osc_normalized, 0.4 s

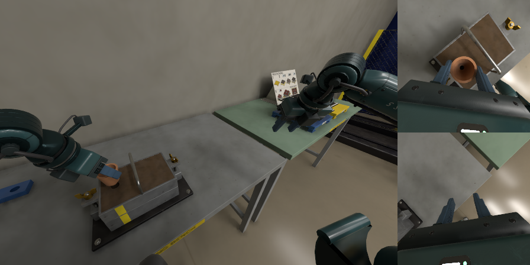R 403 -414 241, 42 -12 -90, -29 -96 -1, 44. L 437 154 172, 34 -26 -90, -59 -81 1, 54. Base. Camera 115 -25 476, 80 -24 -55, -28 -96 0

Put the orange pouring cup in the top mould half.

[0.000, 0.000, 0.000, 0.000, 0.000, 0.000, 0.20, 0.002, 0.003, -0.063, -0.017, -0.009, -0.015, 0.19, 0.000, 0.000, 0.000]
